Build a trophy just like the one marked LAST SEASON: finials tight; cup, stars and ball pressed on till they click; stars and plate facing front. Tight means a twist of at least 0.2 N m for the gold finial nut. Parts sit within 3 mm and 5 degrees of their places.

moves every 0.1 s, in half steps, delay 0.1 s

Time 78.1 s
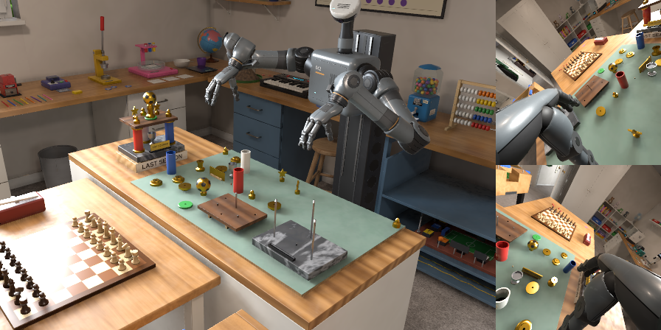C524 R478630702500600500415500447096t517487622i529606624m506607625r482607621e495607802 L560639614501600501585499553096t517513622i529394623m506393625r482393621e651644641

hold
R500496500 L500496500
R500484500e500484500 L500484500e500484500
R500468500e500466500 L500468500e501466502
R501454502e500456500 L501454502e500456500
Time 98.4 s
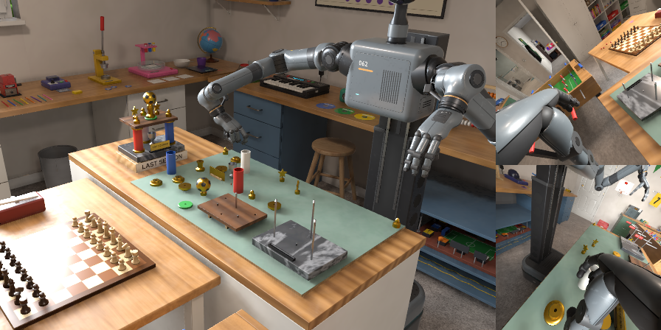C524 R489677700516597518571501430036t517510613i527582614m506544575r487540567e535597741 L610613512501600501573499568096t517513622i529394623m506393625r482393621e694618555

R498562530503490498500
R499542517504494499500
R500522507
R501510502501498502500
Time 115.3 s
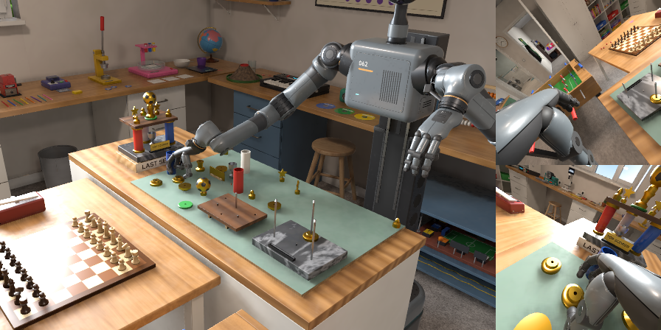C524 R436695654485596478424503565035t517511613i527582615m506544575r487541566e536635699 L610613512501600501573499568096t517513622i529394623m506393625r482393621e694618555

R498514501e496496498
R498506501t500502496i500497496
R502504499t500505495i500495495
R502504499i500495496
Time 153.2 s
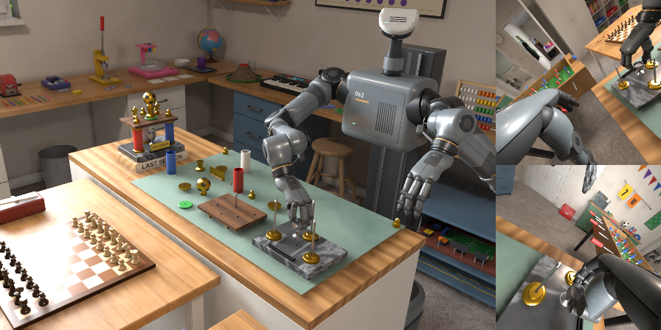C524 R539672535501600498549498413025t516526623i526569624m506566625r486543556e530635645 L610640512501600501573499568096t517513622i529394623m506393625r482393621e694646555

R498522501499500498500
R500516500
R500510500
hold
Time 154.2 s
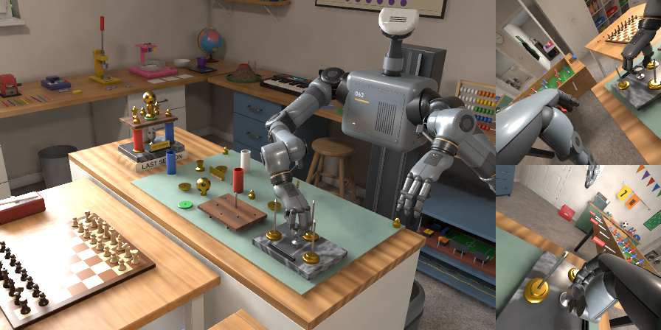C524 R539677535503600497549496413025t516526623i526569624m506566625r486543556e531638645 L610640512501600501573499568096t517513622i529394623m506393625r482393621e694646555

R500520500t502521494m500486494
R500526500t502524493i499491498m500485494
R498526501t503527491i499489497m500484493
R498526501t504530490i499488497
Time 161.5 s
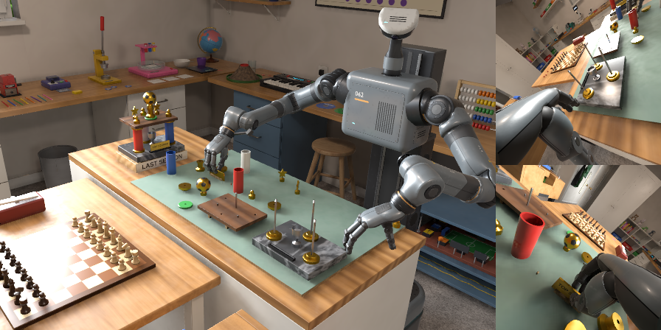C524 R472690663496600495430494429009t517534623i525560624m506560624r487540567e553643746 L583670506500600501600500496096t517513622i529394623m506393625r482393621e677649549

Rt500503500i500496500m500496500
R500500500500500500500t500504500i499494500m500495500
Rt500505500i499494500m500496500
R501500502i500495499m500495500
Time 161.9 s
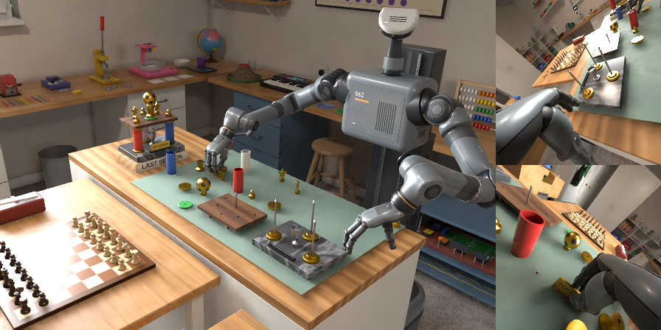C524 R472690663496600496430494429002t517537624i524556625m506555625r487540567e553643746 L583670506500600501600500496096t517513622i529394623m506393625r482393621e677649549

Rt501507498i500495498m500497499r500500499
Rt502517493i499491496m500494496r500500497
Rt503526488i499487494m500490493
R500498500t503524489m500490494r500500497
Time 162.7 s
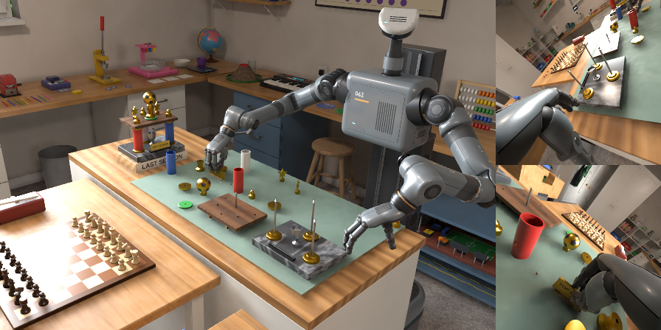C524 R472687663496600496430494429000t516539623i524554625m506554624r487540561e553642747 L583670506500600501600500496096t517513622i529394623m506393625r482393621e677649549

R518460483500484500500r500501497
R530454473500476500500
R539452465500470500500
R546450460500466500500t504524490r500501499
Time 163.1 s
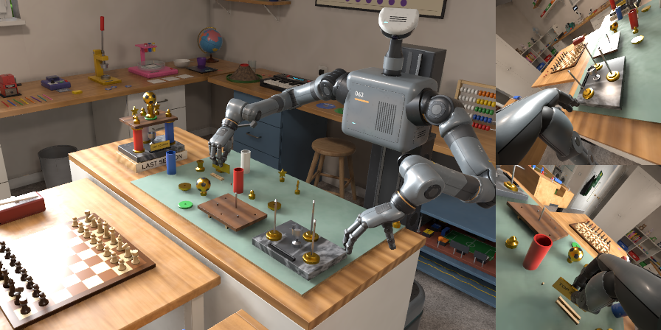C524 R478677657496600495443493418000t516539623i524554625m506554624r487541558e551637748 L583670506500600501600500496096t517513622i529394623m506393625r482393621e677649549

R549450458500464500500
R549452455499462498500
R549456455499462498500
R548462456500462500500
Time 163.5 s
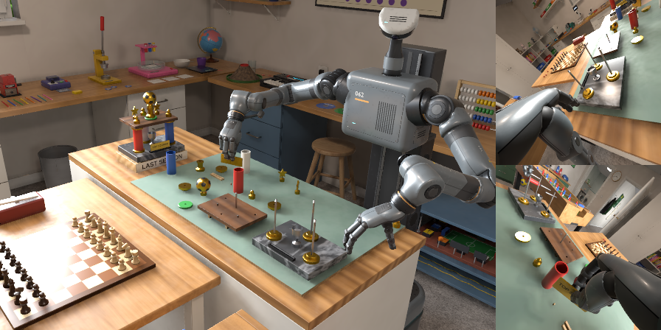C524 R488668648497600494465493406000t517539623i524554625m506554624r487542557e547633747 L583670506500600501600500496096t517513622i529394623m506393625r482393621e677649549

R548470456500462500500
R548480456499462498500
R548486454499462498500
R549494455499464498500
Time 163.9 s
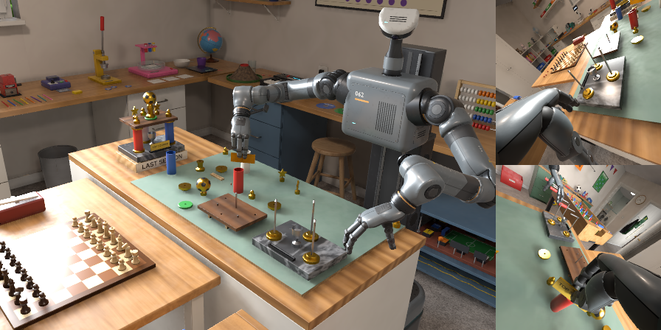C524 R498662638499600493494493400000t517539623i524554625m506554624r487542557e541630744 L583670506500600501600500496096t517513622i529394623m506393625r482393621e677649549

R548500456499464498500
R548506456500462500500
R548512456500462500500
R549514455499464498500
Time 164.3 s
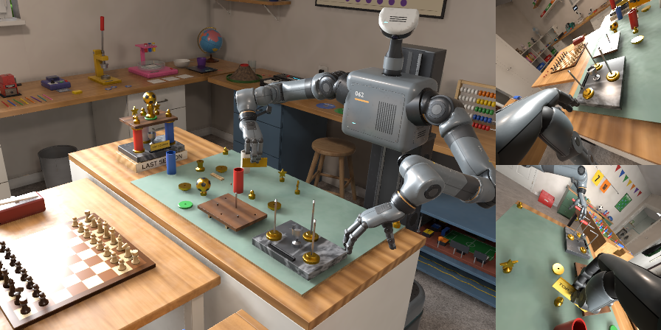C524 R509663628500600493523493403000t517539623i524554625m506554624r487542557e534630737 L583670506500600501600500496096t517513622i529394623m506393625r482393621e677649549

R549516455499464498500
R548518456497462499500
R548518456498462501500
R549516455500464500500
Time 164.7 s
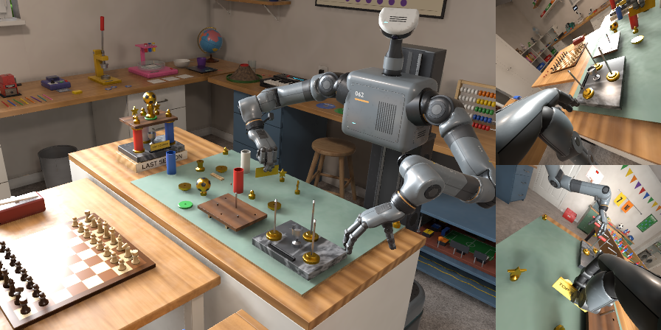C524 R520667618503600493550493414000t517539623i524554625m506554624r487542557e528634727 L583670506500600501600500496096t517513622i529394623m506393625r482393621e677649549

R548516456499464498500
R548516456499462498500
R548516456500462500500
R549516455500464500500
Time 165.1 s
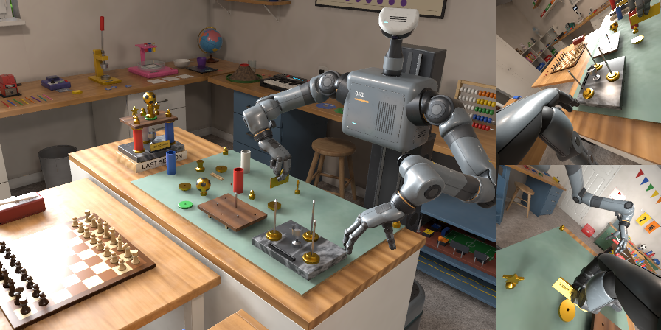C524 R531670608505600494573493432000t517539623i524554625m506554624r487542557e523639714 L583670506500600501600500496096t517513622i529394623m506393625r482393621e677649549

R549518455498464501500
R548518456498462501500
R548516456499462498500
R549516455499464498500
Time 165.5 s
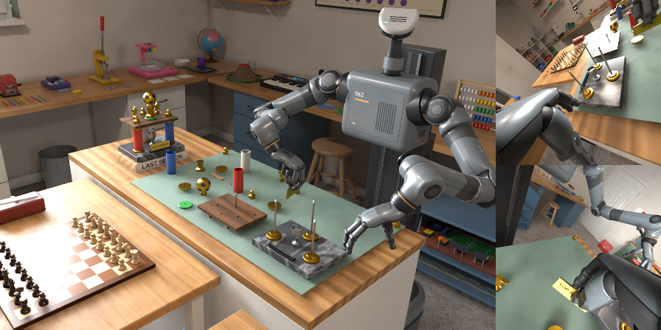C524 R543674598506600495589493456000t517539623i524554625m506554624r487542557e520643698 L583670506500600501600500496096t517513622i529394623m506393625r482393621e677649549

R549516455500464500500
R549516455500464500500
R548516456498464501500t504524489i499485494m500490495r500501499
R546518457498464501500
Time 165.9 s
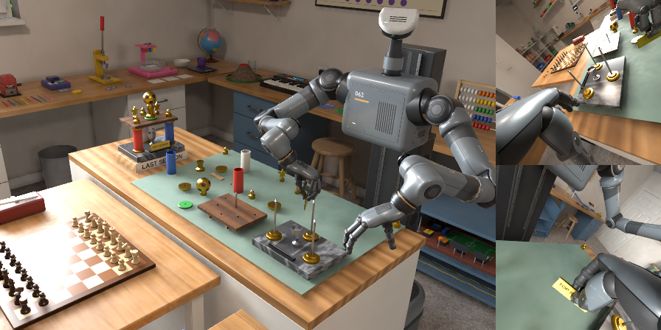C524 R554678588507600497598493482000t517539623i524554625m506554624r487542557e521645680 L583670506500600501600500496096t517513622i529394623m506393625r482393621e677649549

R544518461500466500500
R535516470499474498500
R524512479499482498500
R514508488500490500500
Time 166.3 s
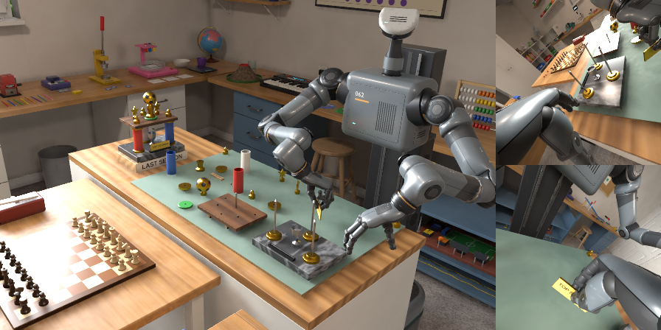C524 R562682580508600499600492505000t517539623i524554625m506554624r486543556e525645665 L583671506500600501600500496096t517513622i529394623m506393625r482393621e677649549

R507504496
R500502500498500501500
R500500500
hold
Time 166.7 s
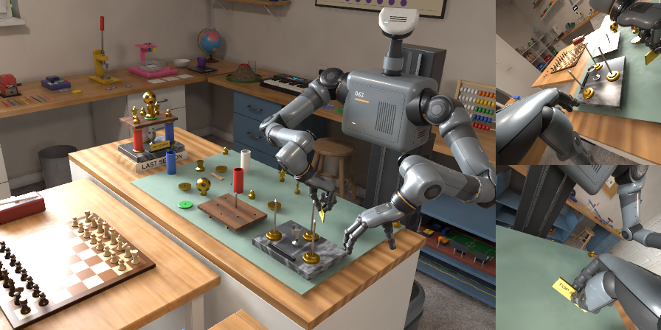C524 R564683579507600499599493509000t517539623i524554625m506554624r486543556e526645662 L583670506500600501600500496096t517513622i529394623m506393625r482393621e677649549

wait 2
R498506501502500499500
R498514501
R497522499503502498500
R497524499
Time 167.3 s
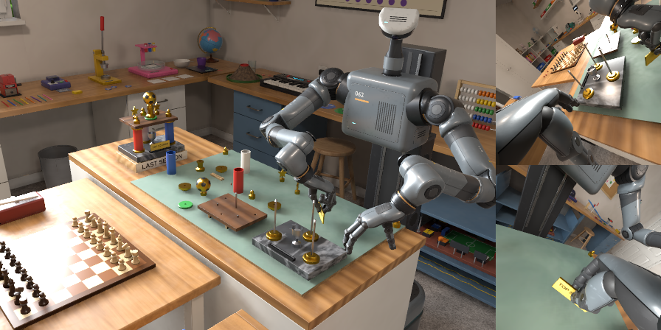C524 R563685579508600499599492508000t517539623i524554625m506554624r486543556e527646662 L583670506500600501600500496096t517513622i529394623m506393625r482393621e677649549

R500520500502502499500
R500514500
R500508500
R500504500
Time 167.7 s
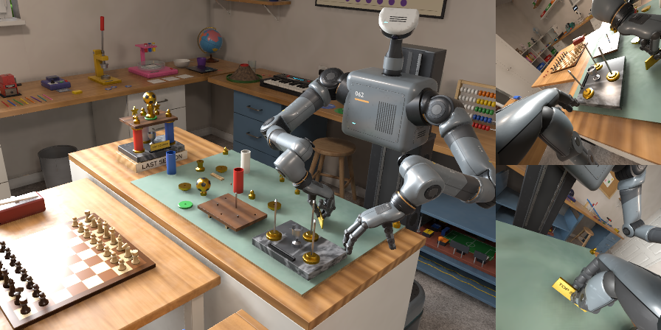C524 R563689579509600501599491507000t517539623i524554625m506554624r486543556e527647662 L583670506500600501600500496096t517513622i529394623m506393625r482393621e677649549

hold
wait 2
Rt502513496i499492497m500495498
Rt500501500i500499500m500499500
Rt500499500i500501500m500501500
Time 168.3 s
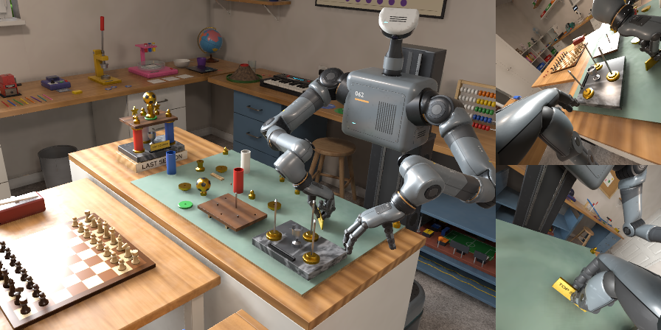C524 R563689579509600501599491507000t517539623i524554625m506554624r486543556e528647662 L583670506500600501600500496096t517513622i529394623m506393625r482393621e677649549

Rt500499500i500502500m500502500
Rt500499499i500502499m500502499
Rt500498500i500503500m500503500
Rt500491500i501509500m500508500r500499504
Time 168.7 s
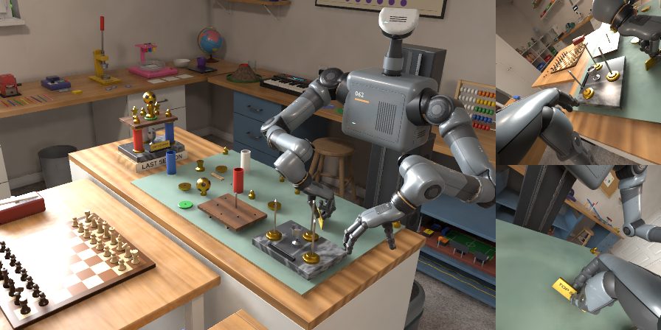C524 R563689579509600501599491507003t516537623i524557625m506556624r486543556e528647662 L583670506500600501600500496096t517513622i529394623m506393625r482393621e677649549

Rt500490500i501510500m500510500r500497506
Rr500498507
Rr500499505
Rr500500504
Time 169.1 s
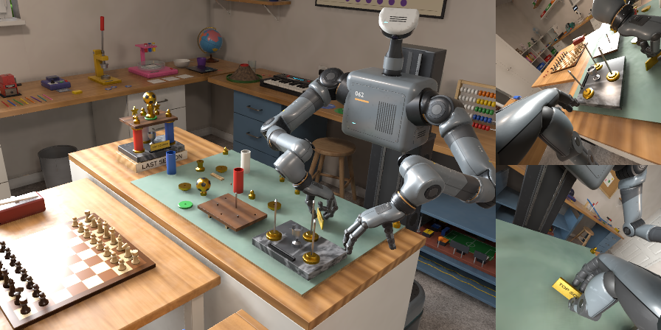C524 R563689579509600501599491507023t516527623i525567625m506566624r487540563e528647662 L583670506500600501600500496096t517513622i529394623m506393625r482393621e677649549

hold
hold
Rr500500501
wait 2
R500496500
R500490500
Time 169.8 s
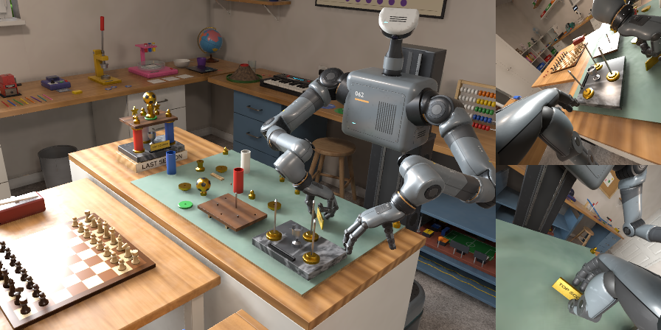C524 R563689579509600501599491507024t516526623i525567625m506567624r487540567e528647662 L583670506500600501600500496096t517513622i529394623m506393625r482393621e677649549

R498478501
R498466501
R500462500
R500462500
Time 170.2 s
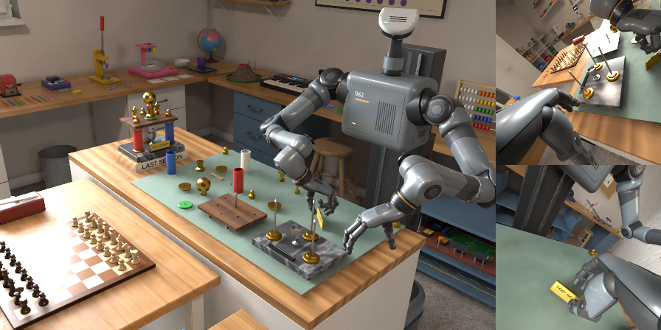C524 R563685579509600501599491507024t516526623i525567625m506567624r487540567e527646662 L583670506500600501600500496096t517513622i529394623m506393625r482393621e677649549

R497470499
R498482501
R500492500
hold
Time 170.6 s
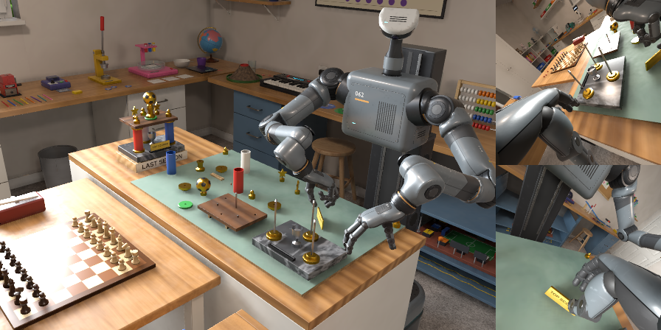C524 R563678579509600501599491507024t516526623i525567625m506567624r487540567e525644661 L583670506500600501600500496096t517513622i529394623m506393625r482393621e677649549

hold
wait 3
R500494500 L500494500
R500482500e497478499 L500482500e500484500
R500466500e497460499 L500466500e501468502
